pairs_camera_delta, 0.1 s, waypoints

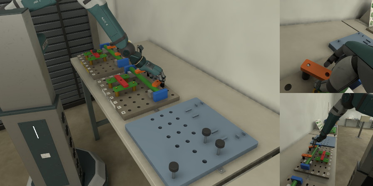R 97 -69 1184, 27 57 78, 83 27 -48, 24, tips 15 20 124, 15 74 125, 6 43 72. Base. Camera 1529, -6 -84 -54

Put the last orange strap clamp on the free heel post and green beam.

position x=-7 y=+1 z=-1 rotation rx=+0.0 ry=+0.3 rz=+0.1 grip=+1 thumb thumb_x=+0 thumb_y=+0 thumb_z=+0 index index_x=+0 index_y=+0 index_z=+0 middle middle_x=+0 middle_y=+0 middle_z=+2 | base forward=+0 left=+0 turn_left=+0.0
